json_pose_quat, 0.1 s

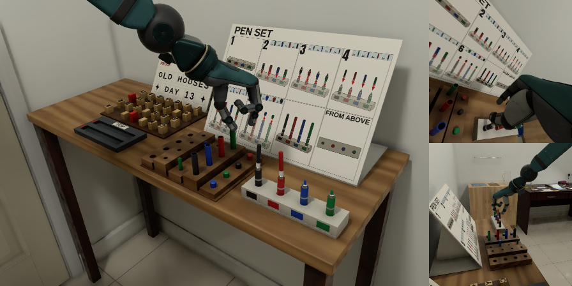R 656 -148 946, 9 -9 -99, 98 -18 10, 11, tips 15 28 124, 15 66 126, 6 43 74. Camera 322 -692 1257, 39 78 -48, 88 -48 -7
{"arm": {"position": [0.656, -0.148, 0.946], "rotation": [0.061, 0.768, 0.637, 0.007], "gripper": 0.011, "thumb": [0.015, 0.028, 0.124], "index": [0.015, 0.066, 0.126], "middle": [0.006, 0.043, 0.074]}}

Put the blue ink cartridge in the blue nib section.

{"arm": {"position": [0.649, -0.097, 0.946], "rotation": [0.053, 0.752, 0.657, 0.013], "gripper": 0.012, "thumb": [0.015, 0.027, 0.124], "index": [0.015, 0.065, 0.126]}}
